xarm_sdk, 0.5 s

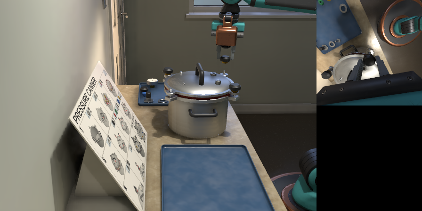R 464 -87 1095, 0 -1 -100, -95 31 -1, 37. Camera 820 1115 1439, -9 -91 -40, -100 9 0
arm.set_servo_cartesian([463.5, -86.9, 1095.0, -179.7, -0.2, -108.2])
arm.set_gripper_position(285)

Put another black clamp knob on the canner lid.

arm.set_servo_cartesian([462.7, -86.3, 1062.8, -179.8, 0.3, -107.7])
arm.set_gripper_position(209)
